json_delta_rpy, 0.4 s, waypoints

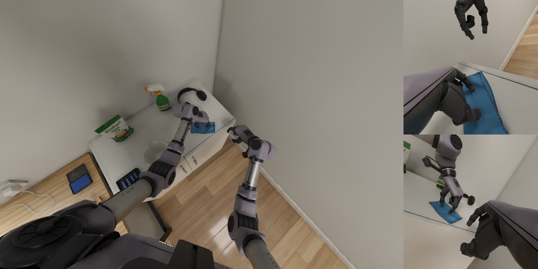R 530 -67 137, 10 36 -93, 72 61 32, 25, tips 15 19 124, 23 74 125, 5 44 74, -11 40 66, -27 37 60. L 566 119 76, 0 0 -100, -48 88 0, 24, tips 15 -19 124, 23 -73 125, 5 -43 74, -11 -40 66, -27 -38 60. Base. Camera 213 16 870, 35 11 -93, 29 -96 0

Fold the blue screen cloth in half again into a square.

{"right": {"thumb": {"thumb_x": 0.1, "thumb_y": -0.2, "thumb_z": 0.0}, "index": {"index_x": 0.6, "index_y": 0.1, "index_z": 0.0}, "middle": {"middle_x": 0.0, "middle_y": 0.0, "middle_z": 0.1}, "ring": {"ring_x": -0.1, "ring_y": 0.0, "ring_z": 0.1}, "little": {"little_x": -0.3, "little_y": -0.1, "little_z": 0.1}}, "left": {"position": {"x": 0.2, "y": 0.5, "z": -4.1}, "rotation": {"roll": 0.0, "pitch": -0.1, "yaw": 0.0}, "grip": 0.24, "thumb": {"thumb_x": 0.2, "thumb_y": -1.2, "thumb_z": 0.5}, "index": {"index_x": -0.1, "index_y": 1.7, "index_z": 0.6}, "middle": {"middle_x": 0.0, "middle_y": -0.1, "middle_z": 0.0}, "ring": {"ring_x": 0.0, "ring_y": 0.0, "ring_z": -0.7}, "little": {"little_x": 0.0, "little_y": 0.0, "little_z": -0.7}}}
